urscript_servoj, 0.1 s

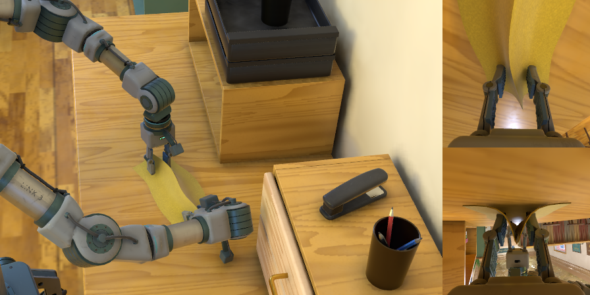R joints 39 34 -37 55 -81 82 -99, 520 -236 20, -7 78 -63, -100 -9 -1, 29. L joints 71 3 -97 64 74 -73 -21, 506 -45 17, 0 -1 -100, -100 -9 0, 31. Torso joints 382. Base. Camera 14 -1320 1287, 35 66 -66, 90 -43 4
servoj([0.6859, 0.5962, -0.6526, 0.9616, -1.4068, 1.4398, -1.7328]) # right
rq_move(177) # right
servoj([1.2306, 0.0483, -1.6929, 1.1093, 1.2960, -1.2748, -0.3609]) # left
rq_move(174) # left
set_torso([0.382])
set_base([0.000, 0.000, 0.0000])

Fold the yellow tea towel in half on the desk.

servoj([0.6933, 0.5931, -0.6615, 0.9485, -1.4123, 1.4523, -1.7186]) # right
rq_move(185) # right
servoj([1.2289, 0.0477, -1.6954, 1.1010, 1.2978, -1.2798, -0.3676]) # left
rq_move(184) # left
